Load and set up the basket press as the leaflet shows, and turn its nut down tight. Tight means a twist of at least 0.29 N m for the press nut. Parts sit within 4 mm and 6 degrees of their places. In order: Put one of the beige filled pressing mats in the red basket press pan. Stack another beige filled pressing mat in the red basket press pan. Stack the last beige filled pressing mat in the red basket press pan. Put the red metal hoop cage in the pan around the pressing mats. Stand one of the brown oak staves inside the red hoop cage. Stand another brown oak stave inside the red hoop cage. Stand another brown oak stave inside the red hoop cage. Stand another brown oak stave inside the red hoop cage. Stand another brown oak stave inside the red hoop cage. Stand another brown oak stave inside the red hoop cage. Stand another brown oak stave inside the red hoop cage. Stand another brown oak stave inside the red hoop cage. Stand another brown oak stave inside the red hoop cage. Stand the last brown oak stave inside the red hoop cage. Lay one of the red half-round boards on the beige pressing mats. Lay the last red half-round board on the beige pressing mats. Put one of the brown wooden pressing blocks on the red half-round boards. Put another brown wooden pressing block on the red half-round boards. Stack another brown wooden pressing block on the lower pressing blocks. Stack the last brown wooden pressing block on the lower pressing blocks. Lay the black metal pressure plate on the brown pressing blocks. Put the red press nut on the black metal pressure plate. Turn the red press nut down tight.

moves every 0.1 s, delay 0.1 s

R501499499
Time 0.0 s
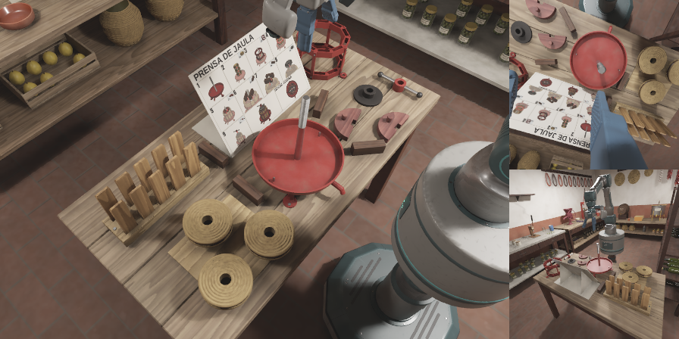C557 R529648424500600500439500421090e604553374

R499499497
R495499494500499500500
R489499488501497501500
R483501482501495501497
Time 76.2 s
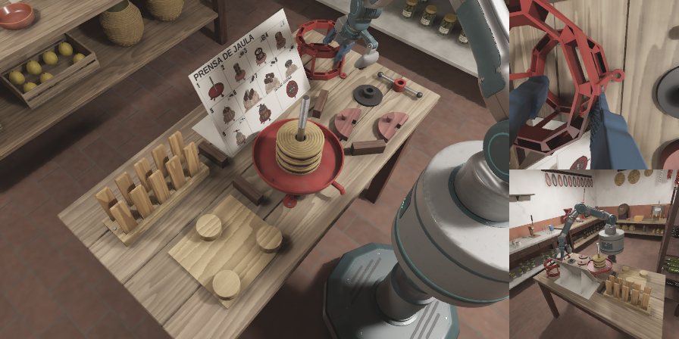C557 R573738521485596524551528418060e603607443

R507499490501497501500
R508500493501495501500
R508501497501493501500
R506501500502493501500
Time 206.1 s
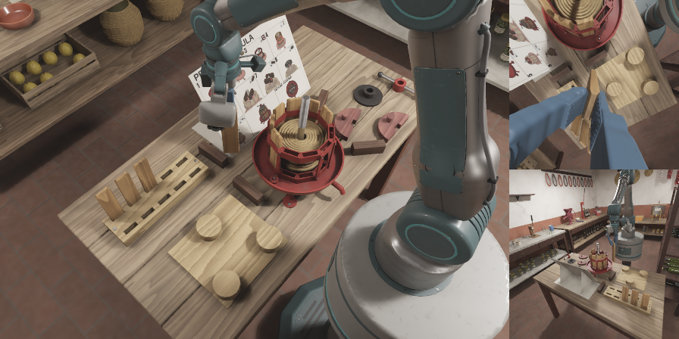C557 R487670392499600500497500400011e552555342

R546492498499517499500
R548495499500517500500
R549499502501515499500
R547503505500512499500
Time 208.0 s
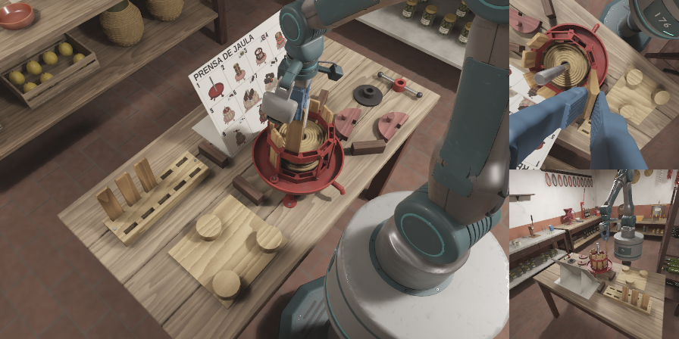C557 R524675397500600500461500408011e568550338

hold
R500500500
R499501500
R498503500
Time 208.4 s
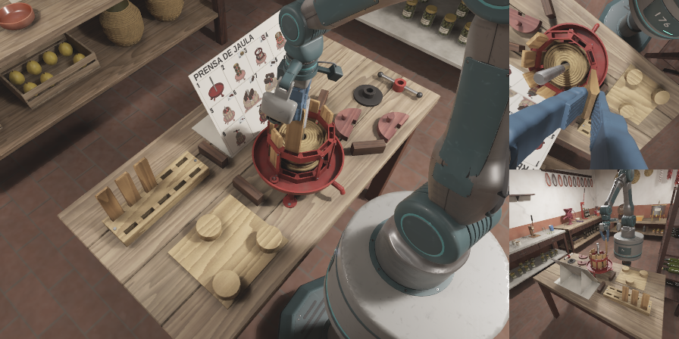C557 R524675397500600500461500408011e568550338

R499506499
R500508499
R500510499
R501513499
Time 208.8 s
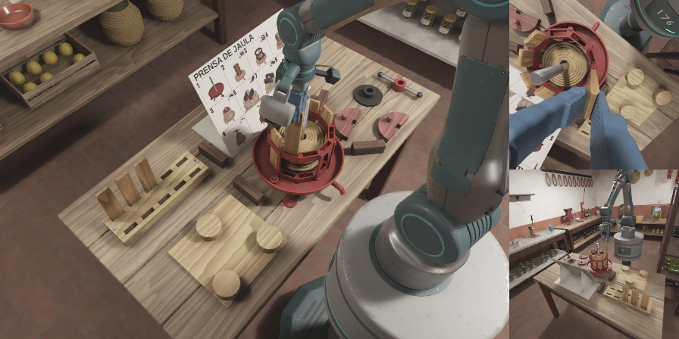C557 R523678397500600500461500408011e566551340

R501518499
R501522499
R501524499
R501525498
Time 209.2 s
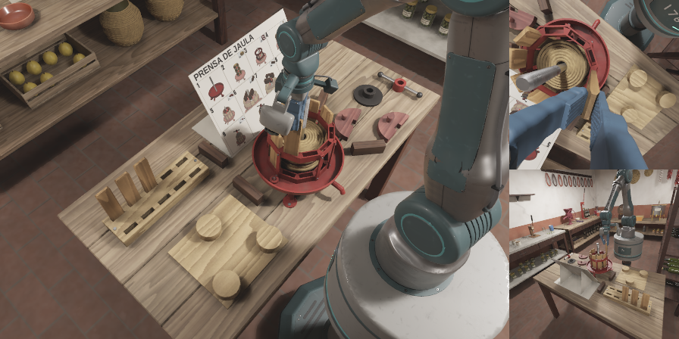C557 R523686397500600500461500408011e563552344

R501526498
R501523498
R500518498
R500513499
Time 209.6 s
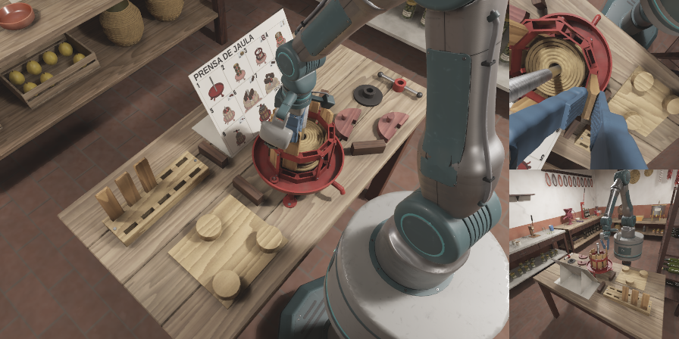C557 R523697397500600500461500408010e557556352

R500510499
R501509499
R501508499
R501508499
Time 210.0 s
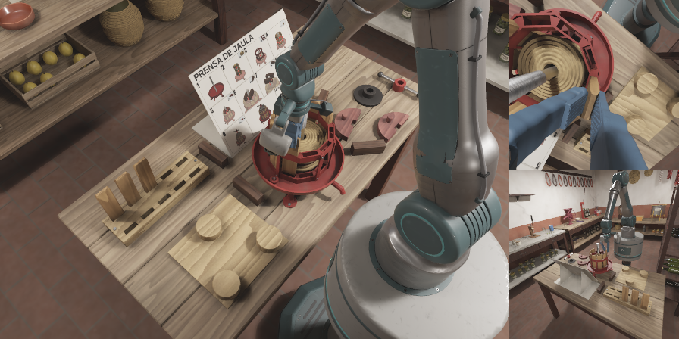C557 R523702397500600500461500408010e555558355

R500508499
R500508499
R500507499
R501505499
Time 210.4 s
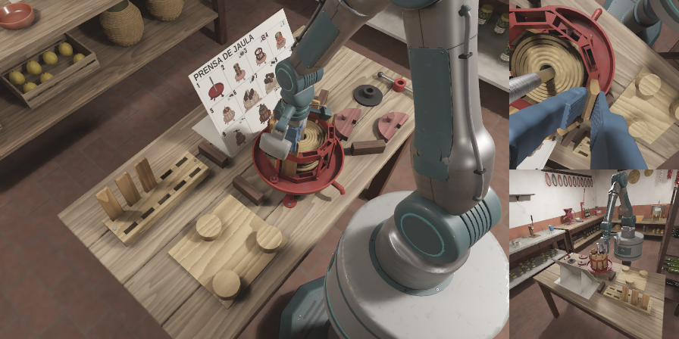C557 R523706397500600500461500408011e553560358

R501503499
R501501499
hold
hold
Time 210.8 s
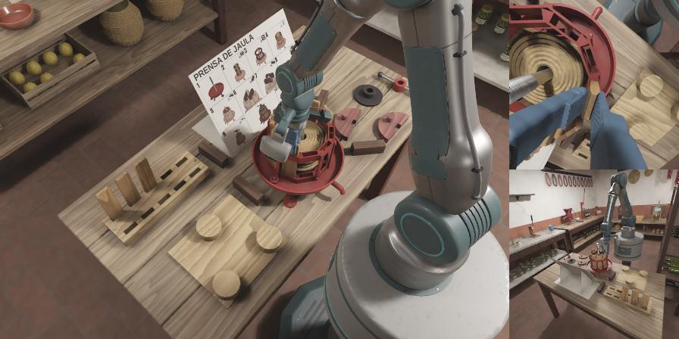C557 R523708397500600500461500408011e552561360

R501499499500500500515
hold
hold
hold
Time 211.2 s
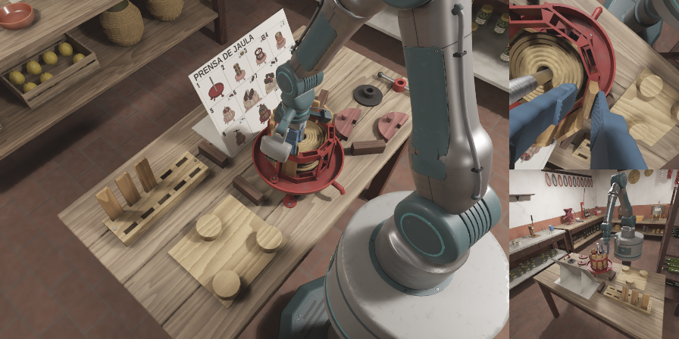C557 R524708397500600500461500408025e552561360

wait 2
R499494498
R499488497
R499479497
R496474496
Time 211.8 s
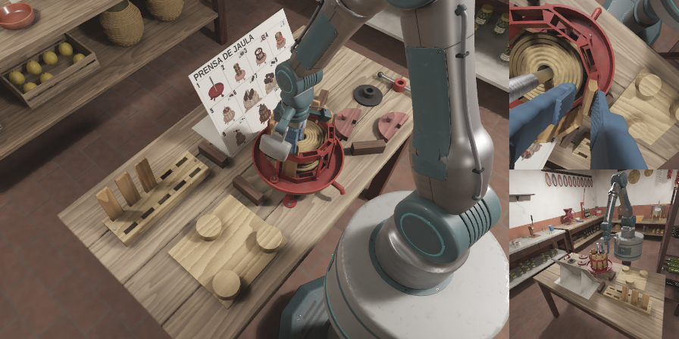C557 R523706397500600500461500408026e553560358

R481476491500498500500
R465483487500494500500
R454490487500489500500
R452495491500486500500
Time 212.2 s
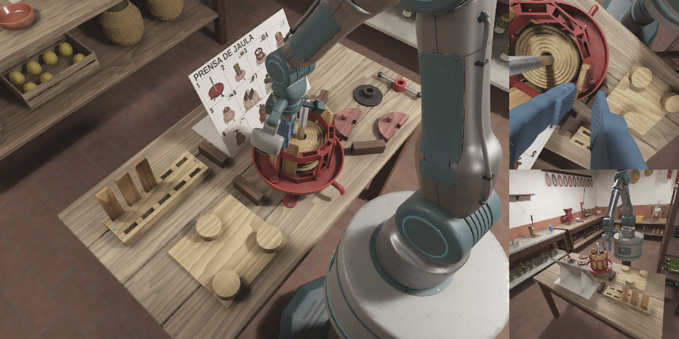C557 R516697394500600500465500407026e554556351

R454499494500483500500
R457502496500482501500
R460502498499482501500
R463502499499482501500
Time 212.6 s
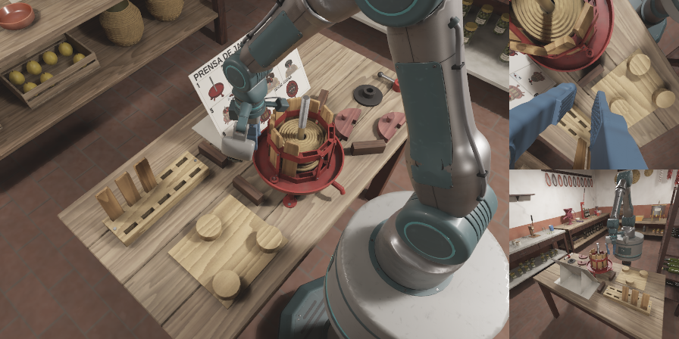C557 R496696391501600501487501401026e544560350

R464502500500482501500
R464502500500482501500
R465502500500482501500
R465503501500483501500
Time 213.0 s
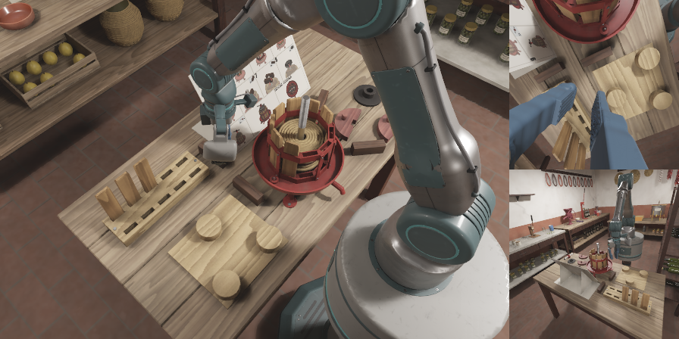C557 R480698391500600500514500401026e535565352

R466503501500483500500
R466504502500482500500
R465506501500482501500
R464507501500483501500
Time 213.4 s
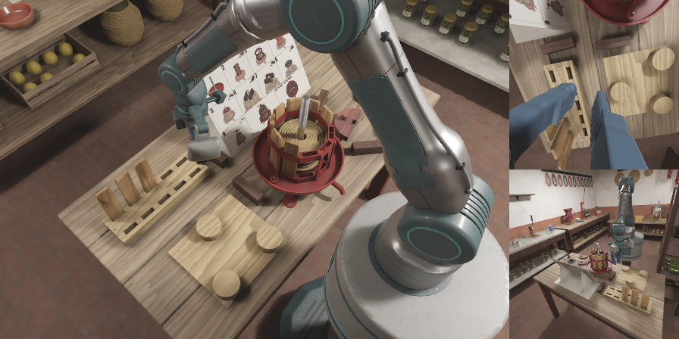C557 R464700391501600500539499408026e525572354

R461508501500483501500
R459509502500483501500
R455511502501483501500
R452513501501484501500
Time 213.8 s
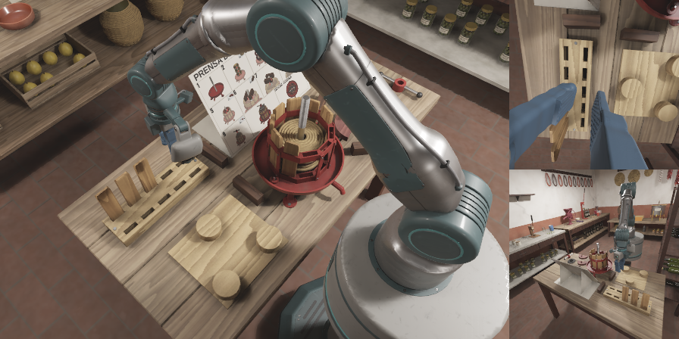C557 R448703392501600499562499421026e515582356

R454517501500488501500
R459522503500493501500
R472526502
R485528500
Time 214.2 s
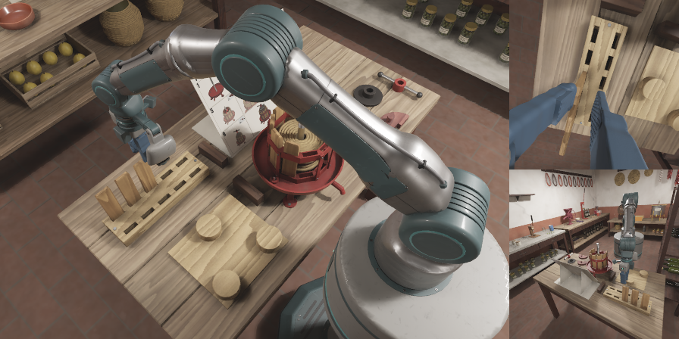C557 R428711392501600500575499434026e502598357

R495523500
R499517501
R501512501
R502509500
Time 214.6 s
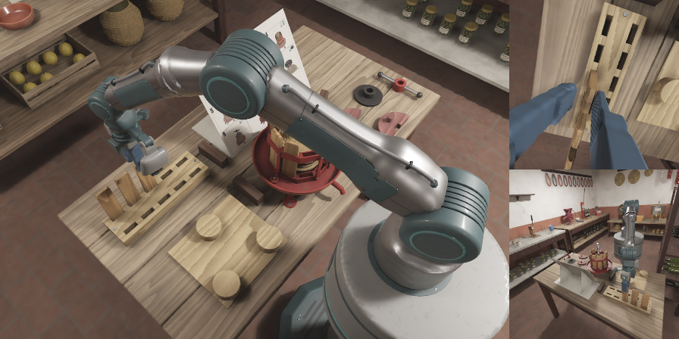C557 R423722392501600500575500434026e497607358

R502504500
hold
hold
R501498500500500500474
hold
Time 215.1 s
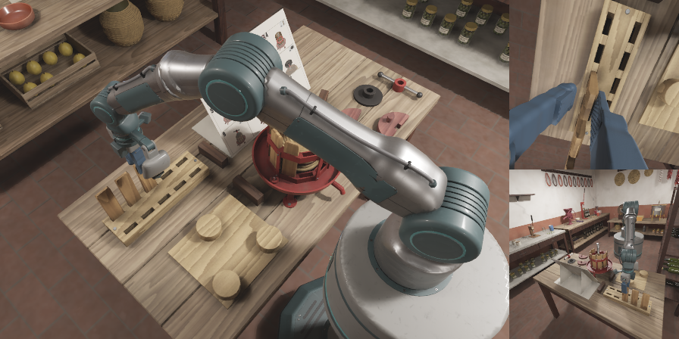C557 R423724392500600500575500434026e497608358

hold
hold
hold
hold
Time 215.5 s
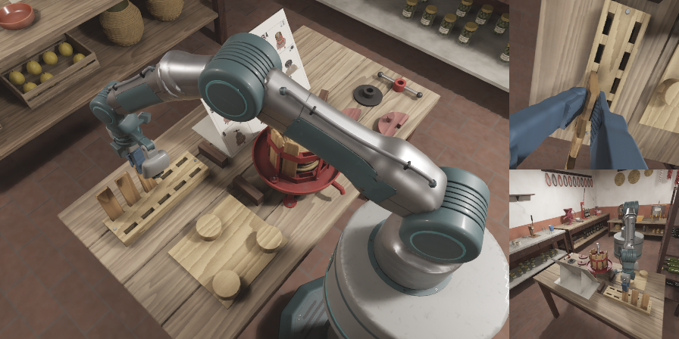C557 R423724392500600500575500434011e497609358

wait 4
R503498501
hold
hold
hold
R502492500
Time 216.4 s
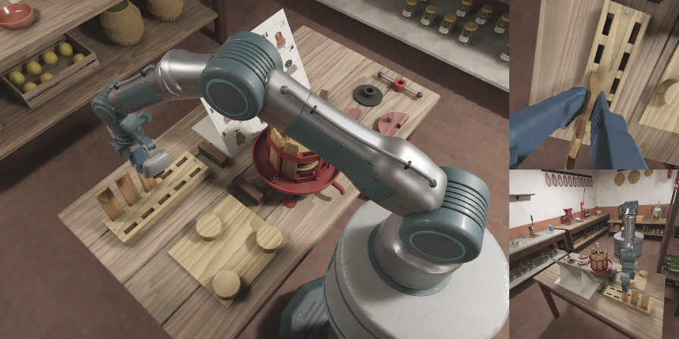C557 R424724393500600500575500434011e497608359

R502486501
R502481501
R501479501
R501474500
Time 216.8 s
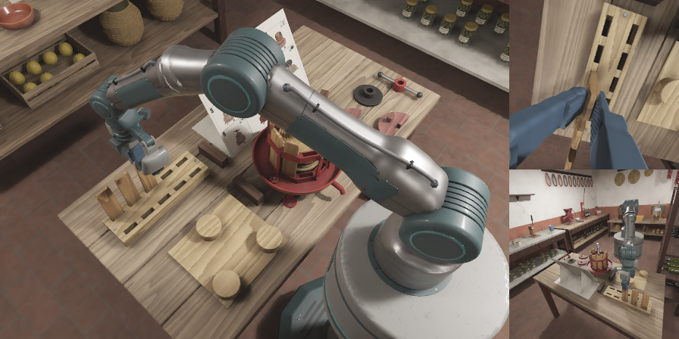C557 R424720393500600500575500434011e498606358

R504470499
R511463495
R520458492
R530458490500503500500
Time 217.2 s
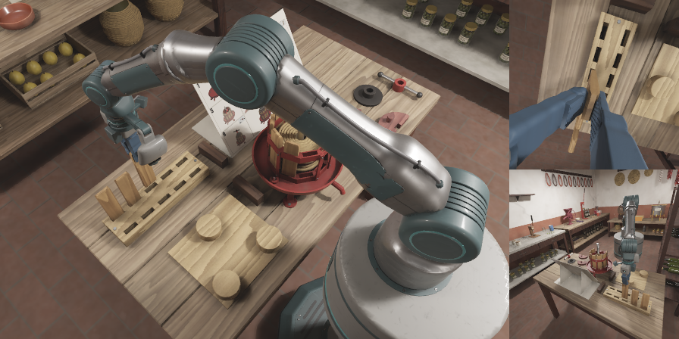C557 R425708392500600500575500434011e502598356

R538461491500505500500
R543465492499506499500
R546468492499507499500
R548471492499509499500
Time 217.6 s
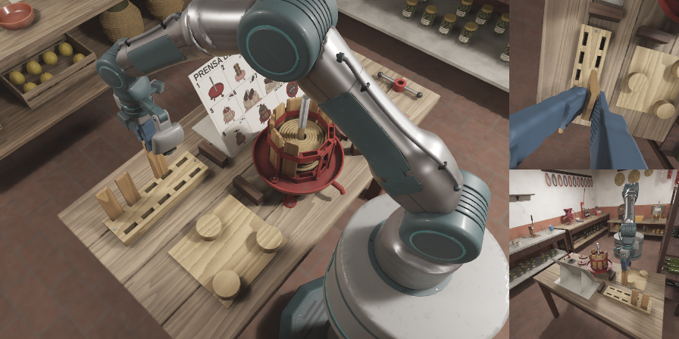C557 R440692388499600501571501430011e515579352

R549474493500509499500
R550476494500510499500
R550479494499510499500
R552481495499510499500
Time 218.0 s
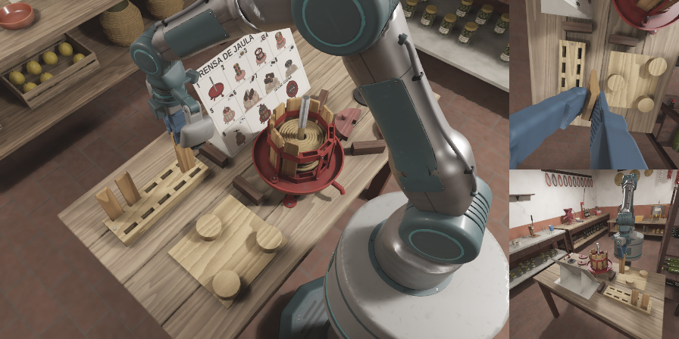C557 R460681386499600501561501421011e531565347

R553482496500510499500
R554483497500511499500
R554485498500511499500
R554487499500510499500
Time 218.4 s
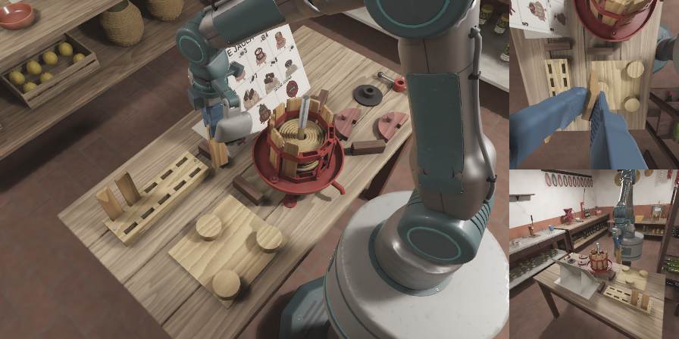C557 R482673384499600500549501413011e549555341

R553488500500510499500
R554490501499510499500
R554493502499509499500
R554495504500508499500
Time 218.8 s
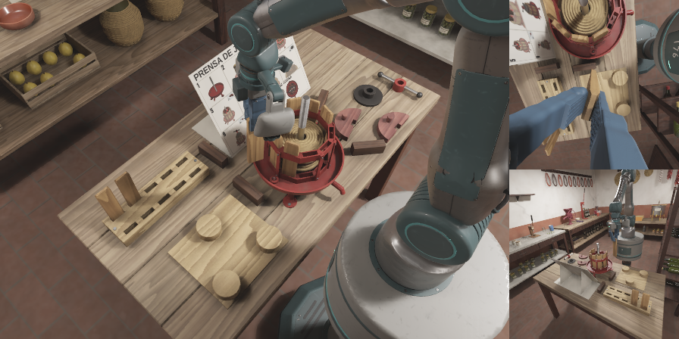C557 R504669384499600500535500406011e565550334

R553496507501508499500
R551500510500506499500
R548505513500505499500
R539510516
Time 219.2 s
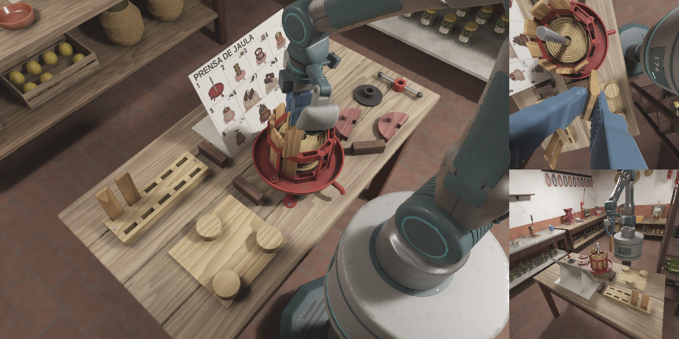C557 R526668387499600500525500403011e575548327

R528513518
R514513515
R505511511
R501505505
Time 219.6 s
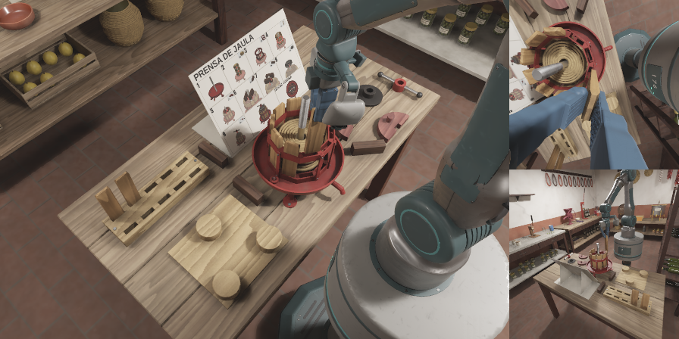C557 R538673394499600499523500403011e575548331

hold
hold
hold
R500500499
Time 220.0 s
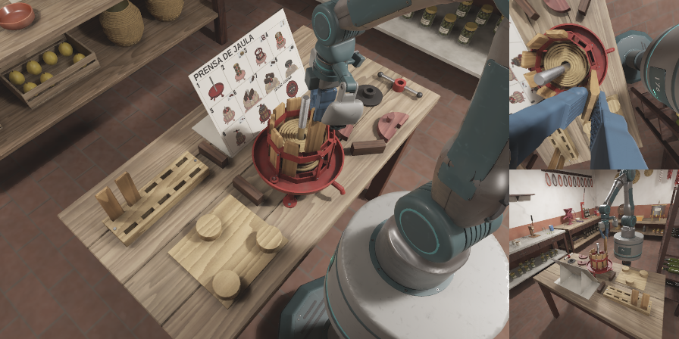C557 R538674396500600500523500403011e574549332

hold
R500500499
R499502499
R498504499
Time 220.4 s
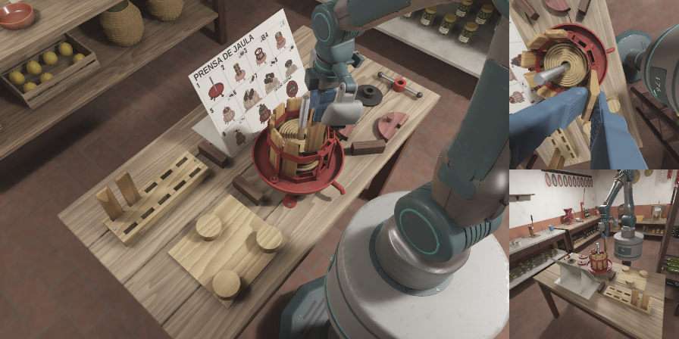C557 R538675396500600500523500403011e574549333

R499506499
R500508499
R501510499
R501513499
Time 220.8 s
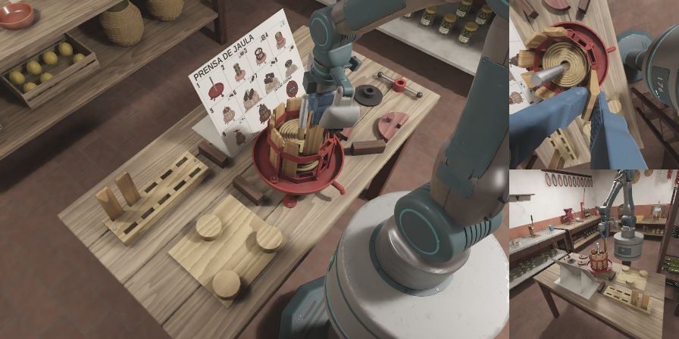C557 R537678396500600500523500403011e573549335

R501517499
R501521499
R500524500
R500526500
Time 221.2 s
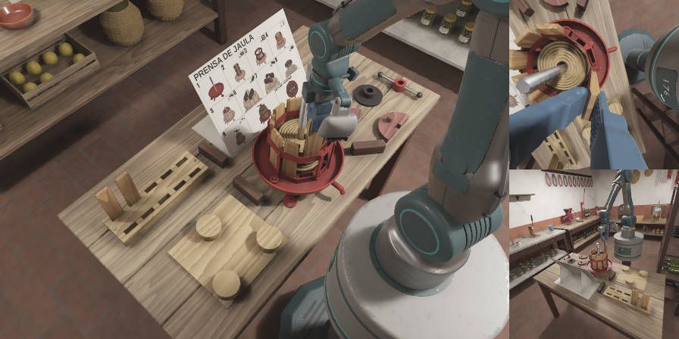C557 R537685396500600500523500403011e570550341

R500526499
R501523499
R501518499
R501514499
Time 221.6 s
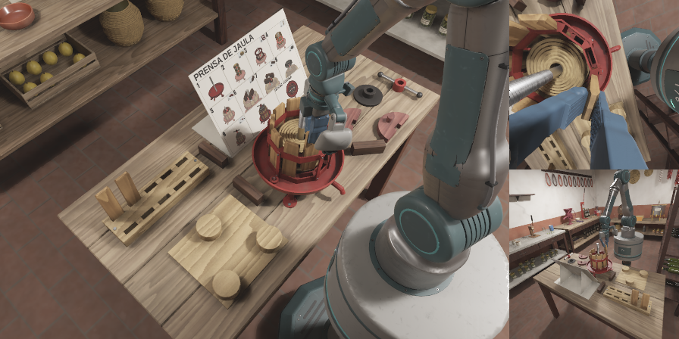C557 R537697396500600500523500403011e564554350

R501510499
R501508499
R501508499
R501509499
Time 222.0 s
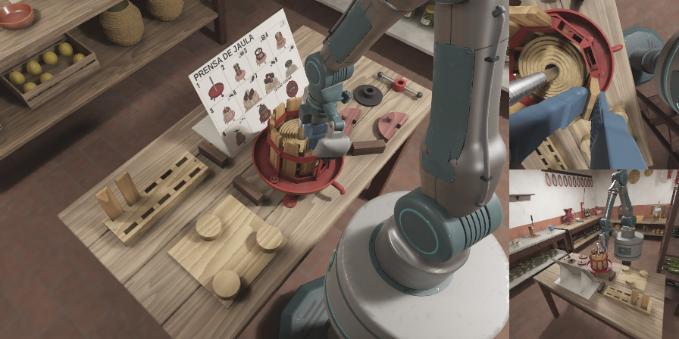C557 R537702396499600500523500403010e562556354

R500509499
R500508499
R500507499
R501505498
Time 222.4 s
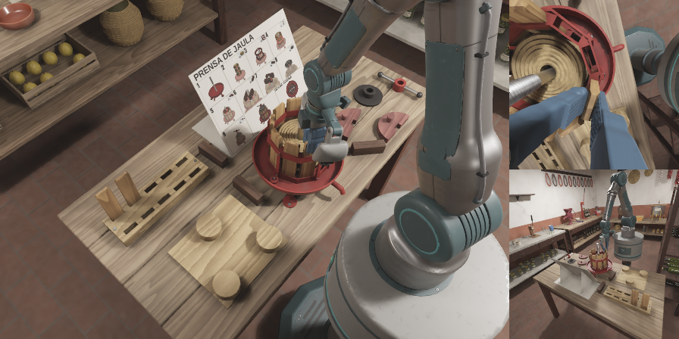C557 R537707396500600500523500403010e560558358

R501503498
R500501498
hold
hold
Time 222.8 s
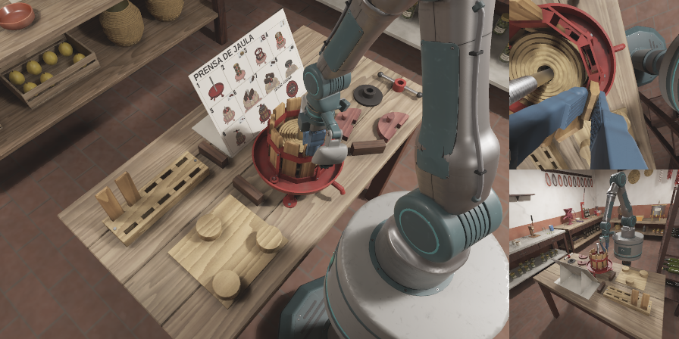C557 R537709396500600500523500403010e559558359

R501499499
hold
R500499499500500500515
hold
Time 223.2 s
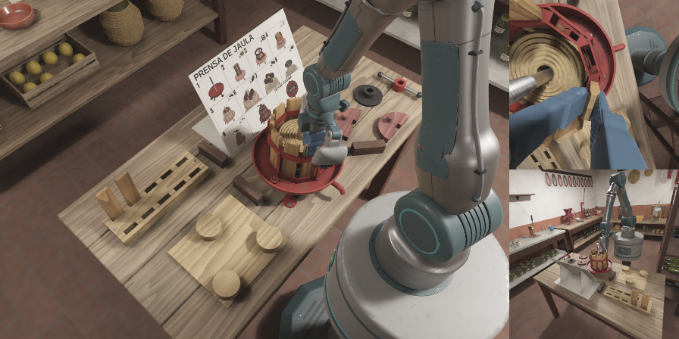C557 R537709396499600500523500403010e559559360

hold
hold
hold
hold
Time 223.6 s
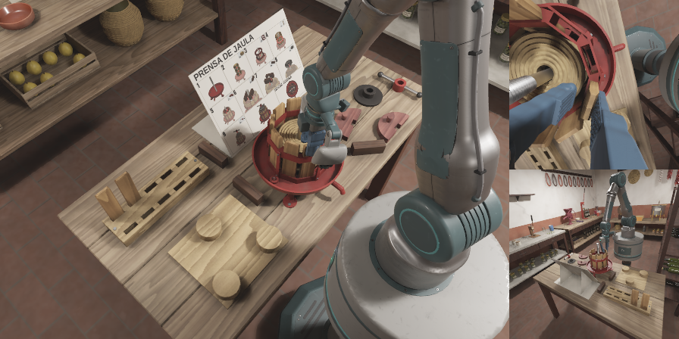C557 R537709396500600500523500403026e558559360

hold
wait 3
R500499498
hold
R500499498
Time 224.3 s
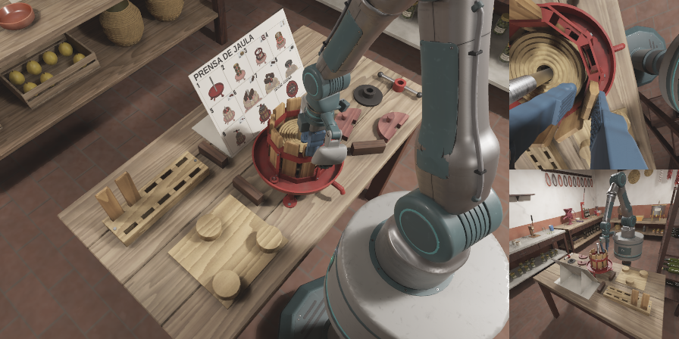C557 R537709396500600500523500403026e558559360

hold
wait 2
R500494498
R501487496
R500478495
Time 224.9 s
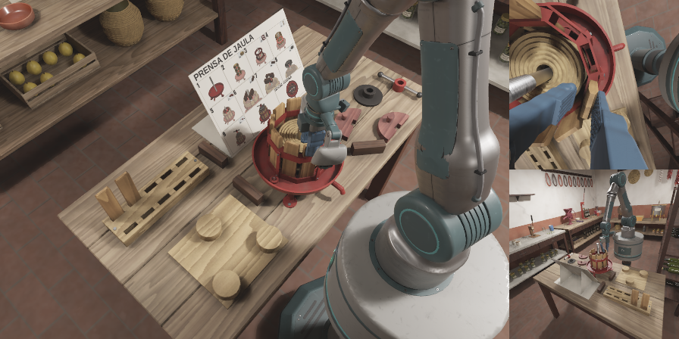C557 R537708395500600500523500403026e559558359

R496472493
R481473485
R466479477500498500500
R455486476500496500500
